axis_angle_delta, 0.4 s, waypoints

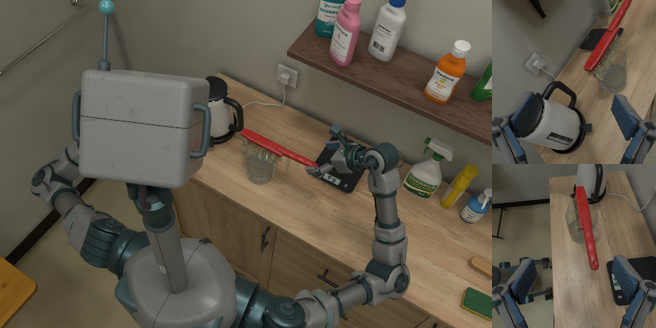R 512 -150 332, 17 72 -67, 98 -22 1, 96. L 522 240 302, 62 -66 -42, -77 -40 -50, 96. Base. Camera -232 -259 1400, 50 22 -84, 42 -91 1

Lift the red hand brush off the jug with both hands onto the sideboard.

right position: 3.5 1.8 -3.2; rotation: -0.94 0.20 0.28 8.1
left position: 4.8 -9.1 -1.8; rotation: 0.48 0.66 -0.57 27.4
base: 0.0 0.0 0.0
